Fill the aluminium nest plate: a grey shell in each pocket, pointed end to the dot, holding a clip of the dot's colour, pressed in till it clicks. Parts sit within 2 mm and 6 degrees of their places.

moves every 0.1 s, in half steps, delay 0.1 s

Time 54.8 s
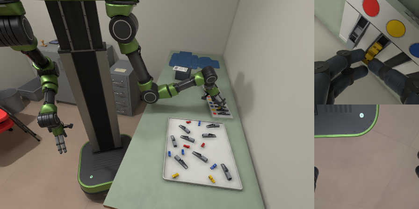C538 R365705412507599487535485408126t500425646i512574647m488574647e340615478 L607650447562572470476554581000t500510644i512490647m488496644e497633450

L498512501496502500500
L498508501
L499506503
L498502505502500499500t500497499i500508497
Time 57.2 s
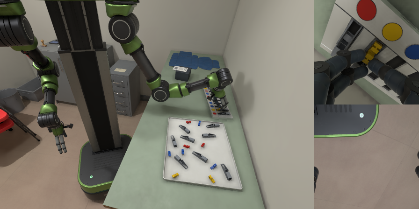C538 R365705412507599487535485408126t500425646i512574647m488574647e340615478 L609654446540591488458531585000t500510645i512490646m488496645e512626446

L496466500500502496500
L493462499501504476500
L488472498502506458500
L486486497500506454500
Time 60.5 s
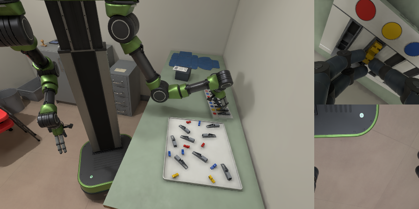C538 R365705412507599487535485408126t500425646i512574647m488574647e340615478 L608653446542591495458524588001t500511645i512490646m488495645e512626444

L498486501
L498470501498500496500
L496464502493504479500
L489472500489508459500
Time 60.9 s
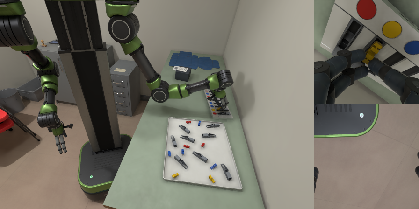C538 R365705412507599487535485408126t500425646i512574647m488574647e340615478 L608651446542591495458524588000t500510645i512490646m488496644e512626444

L487488499488508455500
L487498499489506463500
L493502499492504477500
L497504499
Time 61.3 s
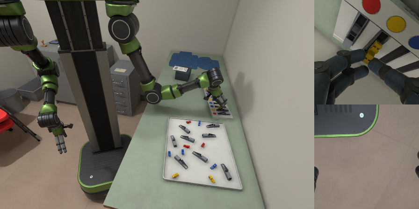C538 R365705412507599487535485408126t500425646i512574647m488574647e340615478 L607648446560579488468538587000t500510645i512490646m488496644e501631446

hold
hold
hold
hold
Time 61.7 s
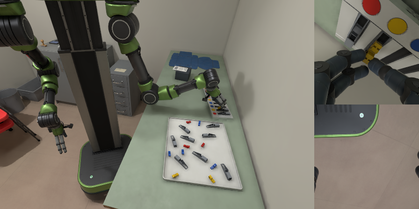C538 R365705412507599487535485408126t500425646i512574647m488574647e340615478 L607648446564576486471541587000t500510645i512490646m488496644e498632447

L498508505489506500500
L497516508480510500500
L497518508480510498500
L496514506486506497500
L497508503493504499500
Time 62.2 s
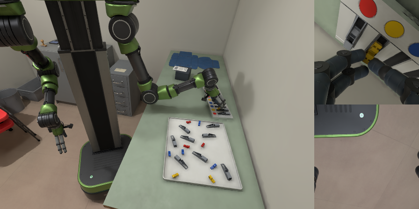C538 R365705412507599487535485408126t500425646i512574647m488574647e340615478 L607651446563574477475548584000t500510645i512490646m488496644e497633449

L498506505
L500502504503498501500
L500502504506496499500
L497500499517490499500
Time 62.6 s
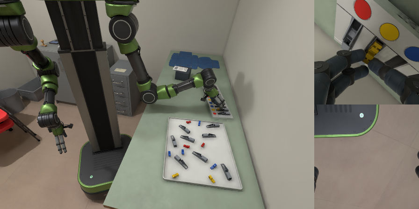C538 R365705412507599487535485408126t500425646i512574647m488574647e340615478 L607652447563573474476550583000t500510645i512490646m488496644e496633449

L498500494525486502500t500496499i500506498m500499501
L502500490529486516500t500499499i500505498m500498501
L507500491525488528500t500499500
L510502493517494541500
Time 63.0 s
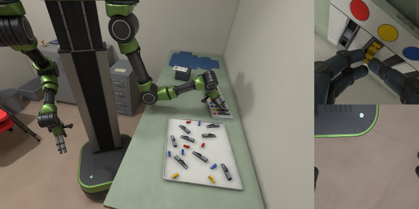C538 R365705412507599487535485408126t500425646i512574647m488574647e340615478 L607652447562577487469539587001t500510645i512490647m488496645e497633447

L509502496510496544500i500504499
L506500498503498533500
hold
L498498501
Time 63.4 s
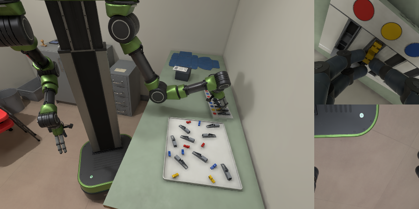C538 R365705412507599487535485408126t500425646i512574647m488574647e340615478 L609653446544590495460524588002t500511646i512490646m488495645e510627444

hold
hold
Li500503499
Lt500499500i500501500
Lt500501500i500499500m500499500
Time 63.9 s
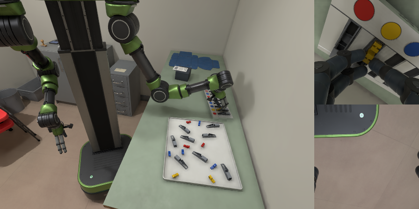C538 R365705412507599487535485408126t500425646i512574647m488574647e340615478 L608653446541591495459523588002t500511646i512490647m488495645e512626444

Lt500502500i500498500m500497500
Lt500504500i500496500m500496500
Lt500505500i500495500m500495500
Lt500503500i500496500
Li500498500m500495501
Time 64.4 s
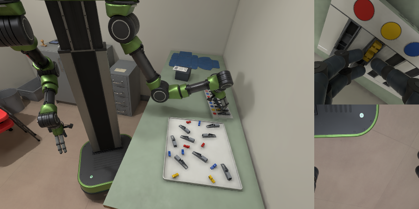C538 R365705412507599487535485408126t500425646i512574647m488574647e340615478 L609653446541591495459523588009t500515646i512486647m488491645e512626444

L498496501500502500500m500496501
L496488502503510503500m500496501
L494480501509518505500
L492480501512530508500
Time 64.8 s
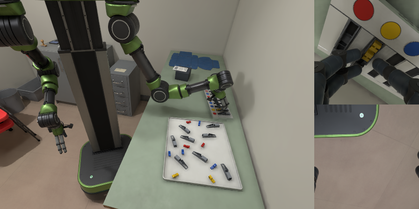C538 R365705412507599487535485408126t500425646i512574647m488574647e340615478 L608653446541591495460523589014t500516646i512484647m488486646e512626444

L489486500517538510500
L487492501520544511500
L487496499521546513500
L487494499521546513500
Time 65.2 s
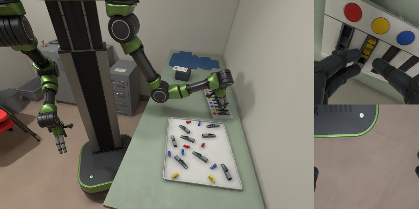C538 R365705412507599487535485408126t500425646i512574647m488574647e340615478 L607651446534594495478513597014t500516646i512484647m488485646e512626444

L487494501521544513500
L491496499515532509500
L494498501
hold
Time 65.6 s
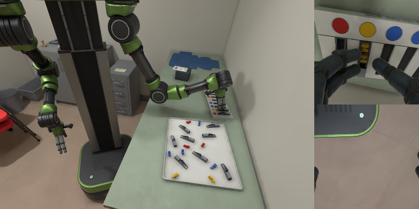C538 R365705412507599487535485408126t500425646i512574647m488574647e340615478 L605650446527596499502501600014t500516646i512484647m488485646e510627443

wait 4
L497498499
hold
hold
Lt500494500i500506500m500504501
L497500499499500498500
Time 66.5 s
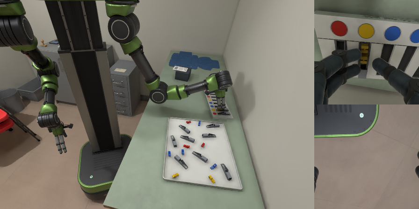C538 R365705412507599487535485408126t500425646i512574647m488574647e340615478 L605650446526597499505500600014t500516646i512484647m488485646e510627443

L497506499t500494500i500506500m500505500
L497512499t500494500i500506500m500507500
L497518499t500494500i500506500m500506500
L498522501t500498499i500503499m500503499
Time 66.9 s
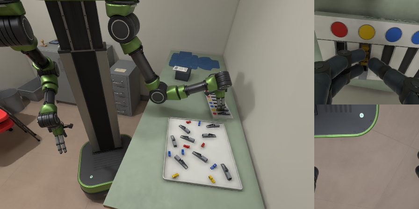C538 R365705412507599487535485408126t500425646i512574647m488574647e340615478 L605651446526596499505500600002t500509646i512491647m488490647e509627443

L498524501t500495498i500504498m500504498
L496524502t500493497i500506498m500505498
L498524501
L499524503
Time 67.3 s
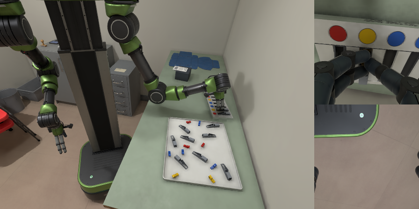C538 R364705412507599487535485408126t500425646i512574647m488574647e340615478 L605654446527596498505500600000t500505645i512496645m488496645e508628443

hold
hold
L502502504i500502500
L498478501t500499499i500498501m500498501
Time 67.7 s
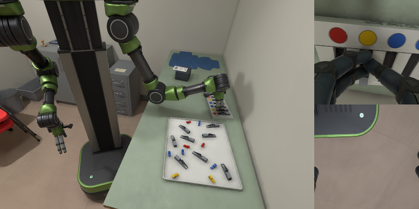C538 R364705412507599487535485408126t500425646i512574647m488574647e340615478 L604654446528596498505500600000t500505645i512498645m488497645e508628443

L481440486500506504500t500508500i500490501m500491501
L455406467501516506500t500514501i500486501m500486501
L420402440501532506500t500513501i500487501
L390422421503544507500
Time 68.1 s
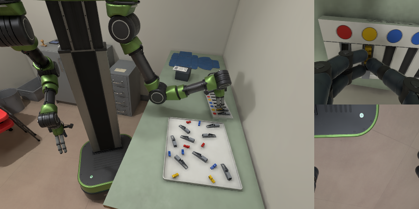C538 R365705412507599487535485408126t500425646i512574647m488574647e340615478 L602647444525597498508500600004t500511645i512490646m488490646e509628442

L374450408505554507500
L367472402507560506500
L366490400508562508500
L364504399508564509500
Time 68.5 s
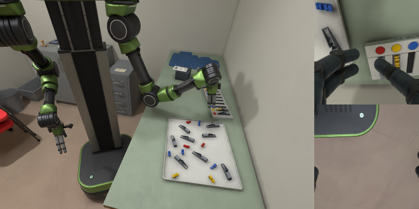C538 R365705412507599487535485408126t500425646i512574647m488574647e340615478 L583636429521598494536498593020t500519646i512482647m488482647e498632439

L366520400508562514500
L370536403509562520500
L385554414508554525500
L405566430508542525500
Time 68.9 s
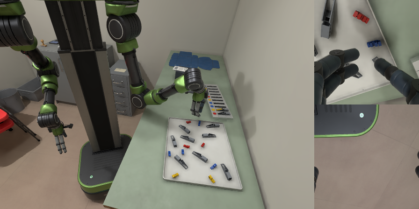C538 R365705412507599487535485408126t500425646i512574647m488574647e340615478 L561639412512599493566497575020t500519646i512482647m488482647e484636440

L437564453507526521500
L465552474503512518500
L485532489
L494516496
